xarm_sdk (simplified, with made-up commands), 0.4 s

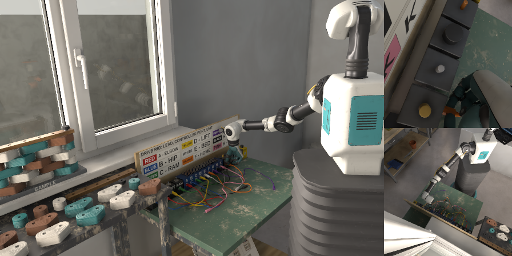R 420 -591 31, 41 30 -86, -63 -59 -51, 0, tips 14 38 105, 18 59 108, 7 45 63, -10 43 56, -22 42 51. Base. Camera 361 1043 783, 15 -94 -30, -99 -14 -4
arm.set_servo_cartesian([419.7, -591.2, 31.3, -149.5, -3.1, -48.9])
arm.set_gripper_position(0)
arm.move_thumb(14.3, 38.2, 105.2)
arm.move_index(18.3, 58.5, 107.7)
arm.move_middle(6.7, 45.1, 62.9)
arm.move_ring(-10.0, 43.2, 55.8)
arm.move_little(-22.0, 42.0, 50.5)
base.move(0.0, 0.0, 0.0)

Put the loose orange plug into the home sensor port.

arm.set_servo_cartesian([418.1, -590.8, 31.6, -148.1, -6.8, -43.4])
arm.move_thumb(20.7, 58.8, 90.8)
arm.move_index(23.4, 36.4, 92.2)
arm.move_middle(6.7, 44.4, 62.7)
arm.move_ring(-10.1, 43.4, 55.6)
arm.move_little(-21.6, 42.0, 50.4)
base.move(0.2, -0.1, 0.0)
